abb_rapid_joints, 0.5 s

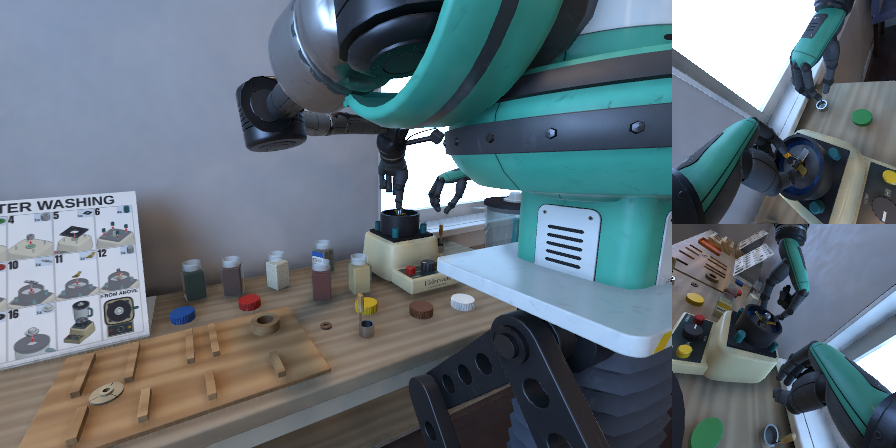R joints -61 139 14 78 -148 -45 -119, 539 -271 150, 12 24 -96, 42 87 26, 10, tips 15 35 124, 21 59 125, 4 60 125, -12 60 122, -27 62 109. L joints 79 13 -86 84 54 -59 40, 523 -111 182, 0 0 -100, -81 58 0, 14, tips 15 -27 124, 15 -67 125, 6 -44 74, -10 -40 66, -21 -39 60. Torso joints 336. Base. Camera -214 372 343, 90 -36 -24, -38 -92 -3
T_ROB_R: MoveAbsJ [-60.8,139.2,14.0,77.6,-148.1,-45.2,-119.1], vmax, fine, tool0;
T_ROB_R: g_MoveTo 9.6;
T_ROB_R: Set_thumb [15.2,34.7,124.4];
T_ROB_R: Set_index [20.8,59.0,125.3];
T_ROB_R: Set_middle [3.8,59.6,125.3];
T_ROB_R: Set_ring [-12.3,59.8,122.0];
T_ROB_R: Set_little [-27.2,61.6,109.2];
T_ROB_L: MoveAbsJ [79.2,13.5,-85.7,83.6,54.1,-59.5,40.4], vmax, fine, tool0;
T_ROB_L: g_MoveTo 13.7;
T_ROB_L: Set_thumb [15.0,-26.6,124.3];
T_ROB_L: Set_index [15.2,-67.1,125.3];
T_ROB_L: Set_middle [6.3,-43.7,73.9];
T_ROB_L: Set_ring [-10.1,-39.8,66.2];
T_ROB_L: Set_little [-21.1,-39.5,59.8];
Set_torso [335.7];
Set_base [0.0,0.0,0.0];

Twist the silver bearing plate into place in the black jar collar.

T_ROB_R: g_MoveTo 9.8;
T_ROB_R: Set_thumb [15.1,34.7,124.5];
T_ROB_R: Set_index [20.8,59.1,125.0];
T_ROB_R: Set_middle [3.8,59.4,125.0];
T_ROB_R: Set_ring [-12.4,59.8,122.1];
T_ROB_R: Set_little [-27.3,61.5,109.2];
T_ROB_L: MoveAbsJ [78.7,13.8,-85.5,82.6,56.8,-57.2,34.3], vmax, fine, tool0;
T_ROB_L: Set_thumb [15.2,-27.5,124.3];
T_ROB_L: Set_index [15.0,-66.9,125.2];
T_ROB_L: Set_middle [6.2,-43.9,73.9];
T_ROB_L: Set_ring [-10.2,-39.8,66.3];
T_ROB_L: Set_little [-21.0,-39.5,59.9];
